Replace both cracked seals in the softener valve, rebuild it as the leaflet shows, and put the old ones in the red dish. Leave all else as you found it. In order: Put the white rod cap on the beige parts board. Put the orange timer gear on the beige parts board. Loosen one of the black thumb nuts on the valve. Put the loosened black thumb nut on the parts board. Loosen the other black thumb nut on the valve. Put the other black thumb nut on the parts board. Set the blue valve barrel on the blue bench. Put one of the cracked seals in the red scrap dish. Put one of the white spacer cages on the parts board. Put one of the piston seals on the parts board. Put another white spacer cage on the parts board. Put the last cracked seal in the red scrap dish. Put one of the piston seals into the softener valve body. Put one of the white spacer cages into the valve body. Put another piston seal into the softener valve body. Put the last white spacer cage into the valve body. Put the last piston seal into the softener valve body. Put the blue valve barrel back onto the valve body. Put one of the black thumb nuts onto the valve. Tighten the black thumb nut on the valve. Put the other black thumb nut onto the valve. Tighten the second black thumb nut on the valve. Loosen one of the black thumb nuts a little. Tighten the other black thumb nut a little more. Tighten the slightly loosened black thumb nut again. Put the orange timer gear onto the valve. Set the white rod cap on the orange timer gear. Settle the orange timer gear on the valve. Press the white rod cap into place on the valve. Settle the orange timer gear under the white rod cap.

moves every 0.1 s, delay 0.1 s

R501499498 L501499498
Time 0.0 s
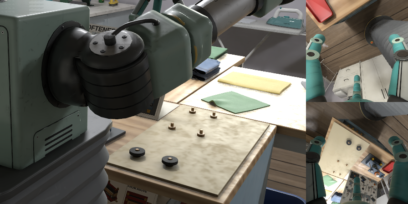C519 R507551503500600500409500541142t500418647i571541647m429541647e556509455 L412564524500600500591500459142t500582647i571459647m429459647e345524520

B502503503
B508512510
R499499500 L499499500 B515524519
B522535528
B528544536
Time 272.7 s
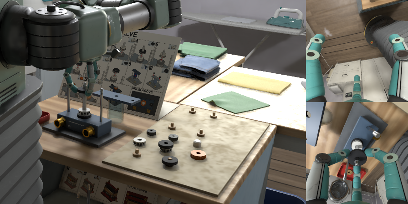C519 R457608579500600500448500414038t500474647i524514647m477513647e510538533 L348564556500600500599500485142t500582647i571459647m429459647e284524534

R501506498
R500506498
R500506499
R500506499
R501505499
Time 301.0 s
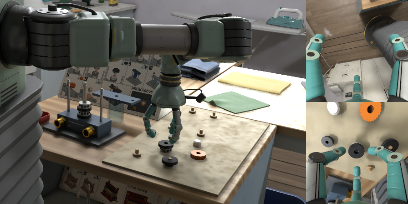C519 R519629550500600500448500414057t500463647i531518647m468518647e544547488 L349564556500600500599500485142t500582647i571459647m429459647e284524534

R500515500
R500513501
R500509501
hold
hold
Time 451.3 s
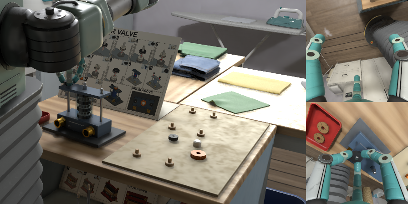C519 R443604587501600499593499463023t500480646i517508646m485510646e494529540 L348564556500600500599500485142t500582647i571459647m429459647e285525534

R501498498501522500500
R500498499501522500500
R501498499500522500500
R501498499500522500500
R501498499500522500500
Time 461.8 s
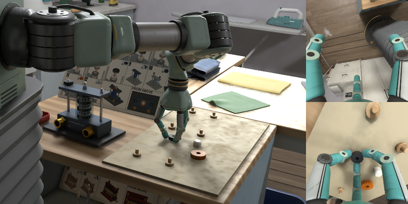C519 R526637569500600500597500476027t500479647i518510648m481511647e536548505 L349564556500600500599500485142t500582647i571459647m429459647e285525534

Rt500503499i496498498m503498498
Rt500508496i489494494m511494494
Rt500514493i482490489m517490490
Rt500516492i481489488m519489489
Rt500515493
Ri482490490
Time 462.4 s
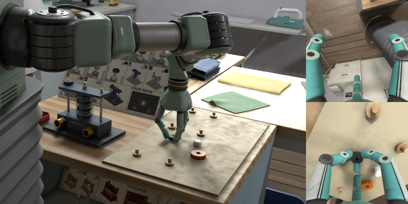C519 R526637569500600500597500476023t500480646i516509646m482510646e536548505 L349564556500600500599500485142t500582647i571459647m429459647e285525534

hold
hold
R500490499500498500500
R500480500500496500500
R499468500500493500500
R498462499500490500500
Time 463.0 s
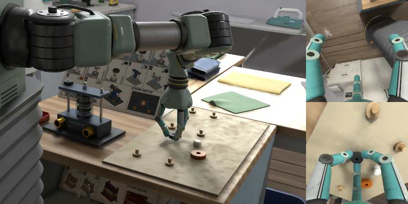C519 R526633569500600500598500479023t500480646i516510646m482510646e537545504 L349564556500600500599500485142t500582647i571459647m429459647e285525534

R493460499500485500500
R487461499500481499500
R481463501500477499500
R477465502499475500500e493477507
R475465502499473500500
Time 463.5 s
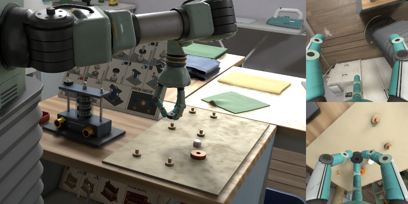C519 R521616569501600501600499506023t500480646i516510646m482510646e537535503 L349564556500600500599500485142t500582647i571459647m429459647e285525534

R473465502499472500500
R472464502500472500500
R471466503500473500500
R469470502500473500500
R468474501499472500500
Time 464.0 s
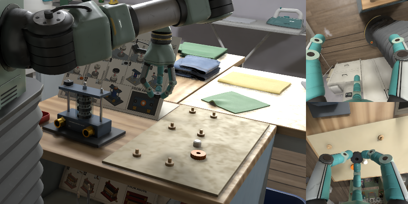C519 R509601570501600501588499547023t500480646i516510646m482510646e533525506 L349564556500600500599500485142t500582647i571459647m429459647e285525534

R466478502499471500500t500510495i489493494m513491493
R464482502500470500500
R461488501500469500500
R460492501500468500500
R459494500500468501500
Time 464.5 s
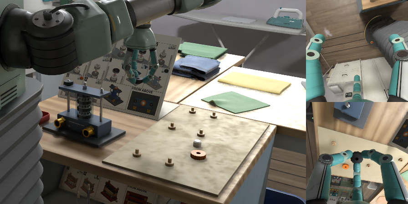C519 R493593570501600500557499582024t500480646i516509646m482510646e527520511 L348564556500600500599500485142t500582647i571459647m429459647e285525534

R458496500500469501500
R457498499500469501500
R459500499500469500500
R467504500500473500500
R477509500500479500500
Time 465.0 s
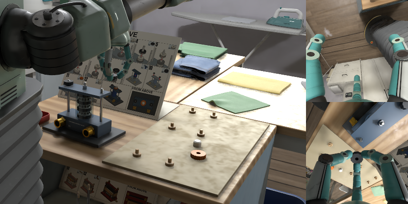C519 R474593570500600500511499599024t500480646i516509646m482510646e519518519 L348564556500600500599500485142t500582647i571459647m429459647e285525534

R488513499500486500500
R496513499500491500500
R500509498
hold
hold
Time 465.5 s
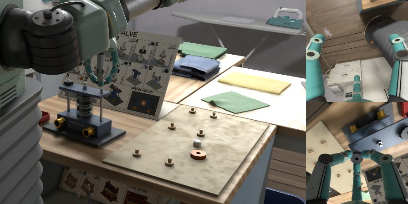C519 R470598570501600500493500600024t500480646i516509646m482510646e518520522 L348564556500600500599500485142t500582647i571459647m429459647e285525534

hold
hold
R500500499
R500501499
R500501499
R500501499
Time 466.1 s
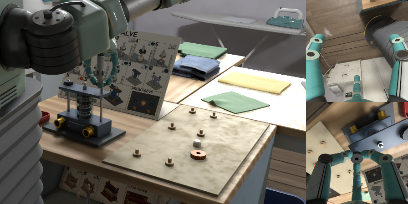C519 R470598570501600500494500600024t500480646i516509646m482510646e518520522 L348564556500600500599500485142t500582647i571459647m429459647e285525534

R500501499i489493495m513491493
hold
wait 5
R501499498
hold
hold
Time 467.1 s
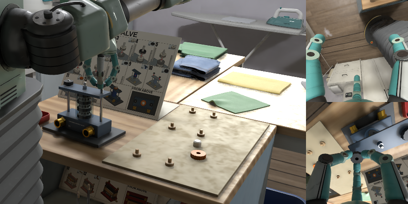C519 R470599570501600500494500600024t500480646i517509646m482510646e518521522 L348564556500600500599500485142t500582647i571459647m429459647e285525534

hold
R501499499
R502499500
R503500501
R502501501
R501501500
